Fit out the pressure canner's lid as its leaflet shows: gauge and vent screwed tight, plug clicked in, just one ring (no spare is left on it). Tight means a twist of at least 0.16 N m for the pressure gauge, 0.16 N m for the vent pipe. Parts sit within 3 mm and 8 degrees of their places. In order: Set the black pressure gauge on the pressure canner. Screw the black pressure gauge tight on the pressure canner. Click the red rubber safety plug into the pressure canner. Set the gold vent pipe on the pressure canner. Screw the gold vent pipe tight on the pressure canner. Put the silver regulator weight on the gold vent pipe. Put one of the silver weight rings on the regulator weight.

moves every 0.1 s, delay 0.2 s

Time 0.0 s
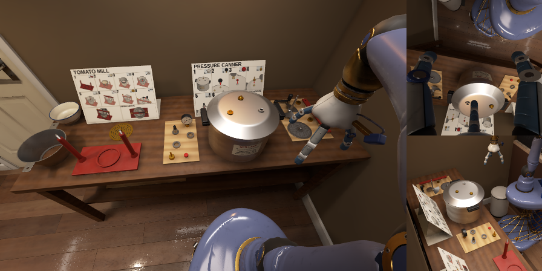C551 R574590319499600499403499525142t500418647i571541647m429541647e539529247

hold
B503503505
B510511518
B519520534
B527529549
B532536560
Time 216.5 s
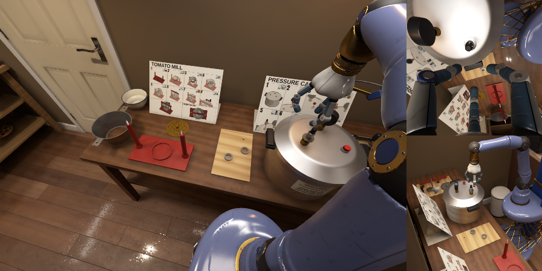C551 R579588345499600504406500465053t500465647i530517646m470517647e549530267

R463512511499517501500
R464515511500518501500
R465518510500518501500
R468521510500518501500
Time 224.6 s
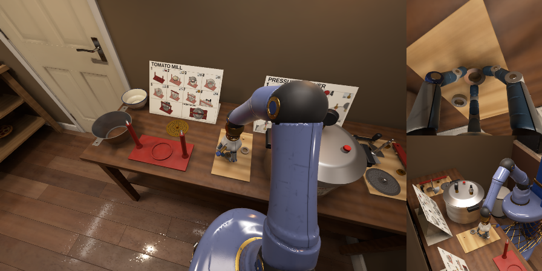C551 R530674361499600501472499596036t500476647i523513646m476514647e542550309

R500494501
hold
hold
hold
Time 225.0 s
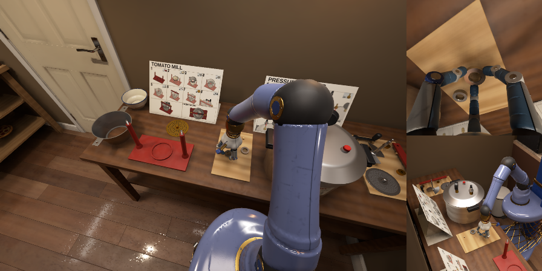C551 R529671361499600501472499596036t500476647i523513646m476514647e542549307

R500498500
R500497500
R501494499
R501491499
R501489499
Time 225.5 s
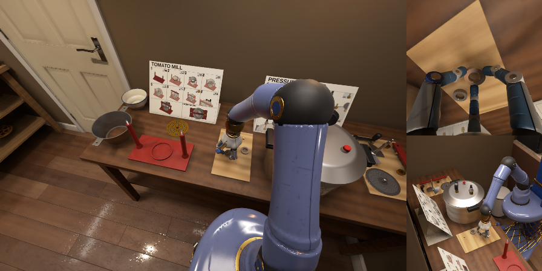C551 R529670361499600501472499596036t500476647i523513646m476514647e542548306

R500487500
R500484500
R500481499
R500478499m508495497
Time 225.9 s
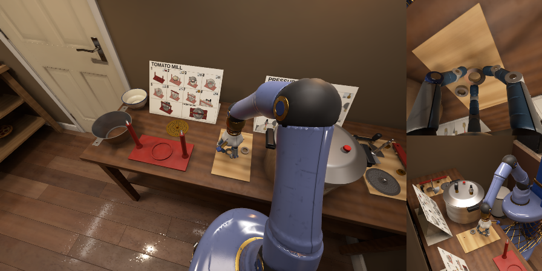C551 R529664361499600501472499596036t500476647i523513646m476514647e542546303

R500476499
R501474500500498500500
R501472500500495500500
R501469499500492500500
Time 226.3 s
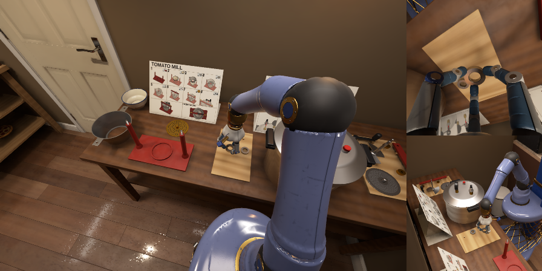C551 R530655361499600501472499596036t500476647i523513646m476514647e543542297

R502466499499489500500
R504465499499486500500
R505466500500484500500
R505467498500484500500
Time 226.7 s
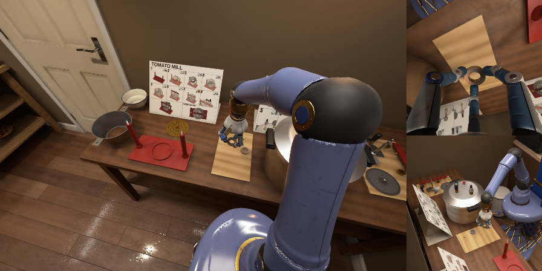C551 R531641360499600501459499591036t500476647i523513646m476514647e544538290

R505467497499485500500
R506467497499484500500
R507467498500484500500
R510469497500484500500
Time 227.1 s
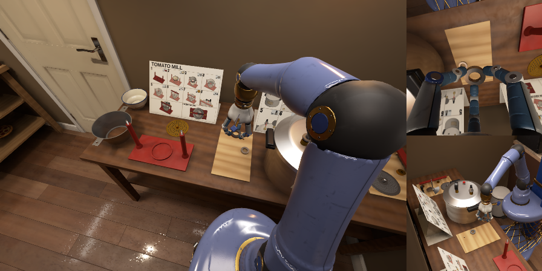C551 R533626359499600500438499578036t500476647i523513646m476514647e545535284

R512471495499484500500
R513471494499485500500
R514470494500485500500
R516472494500484499500
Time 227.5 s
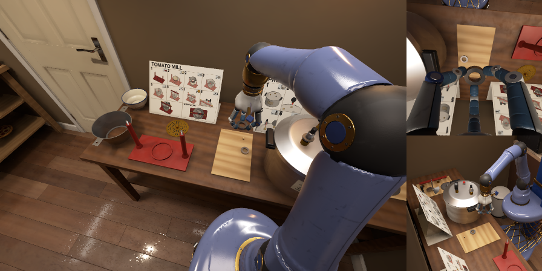C551 R538612357498600500421499561036t500476647i523513646m476514647e546533279

R518473495500484499500
R520475494499484500500
R523478493499484500500
R526480493500484500500
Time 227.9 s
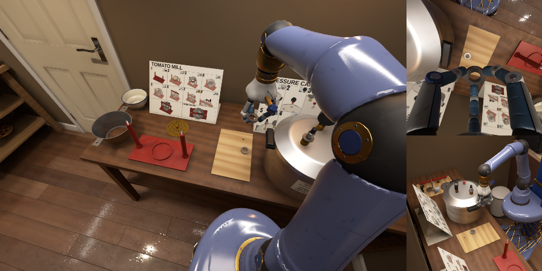C551 R546600355499600500408499540036t500476647i523513646m476514647e547532274

R528483493500485500500
R528485492500485500500
R528486491499484499500
R529489490499484499500
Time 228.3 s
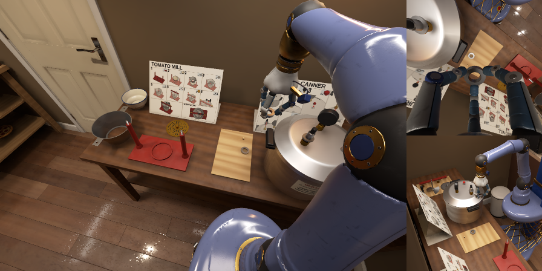C551 R557592352498600499402498517036t500476647i523513646m476514647e548531272

R530492491500484500500
R531494491500485500500
R531496491500485500500
R531500491500484499500
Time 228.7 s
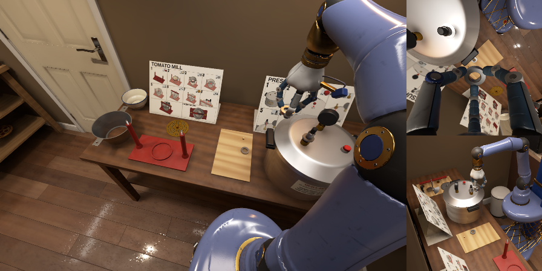C551 R571587348499600499400499493036t500476647i523513646m476514647e550531270

R530502491500484499500
R526504492500484500500
R523506494500484500500
R519509495500484499500
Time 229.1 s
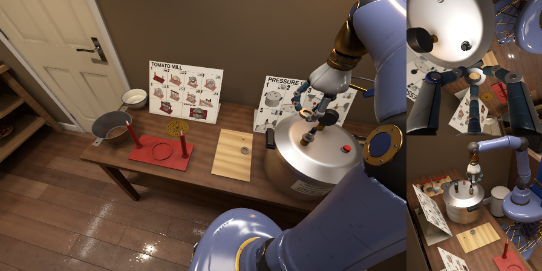C551 R584588344499600499405499469036t500476647i523513646m476514647e552531270

R516511495500485499500
R511513497500488500500
R507513498500490500500
R504511499500493500500
